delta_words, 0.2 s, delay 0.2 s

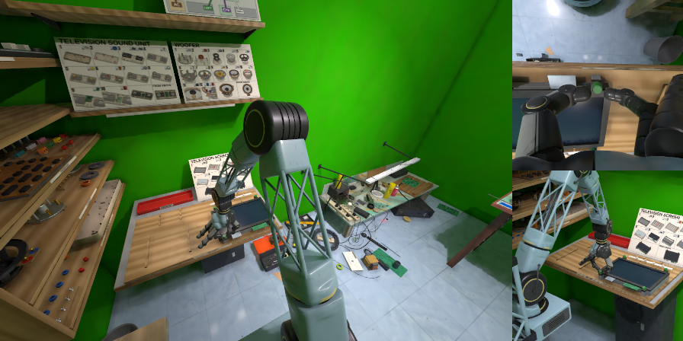R -168 771 576, -7 100 -4, -91 -8 -40, 19, tips 0 -22 158, 30 123 159, 0 20 160, -30 123 159. Base. Camera 838, 0 54 84, 100 0 0

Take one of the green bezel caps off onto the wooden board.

R down 1 tipaway 0 close 9t500505500i500502498m500496500r500502498 B500500500
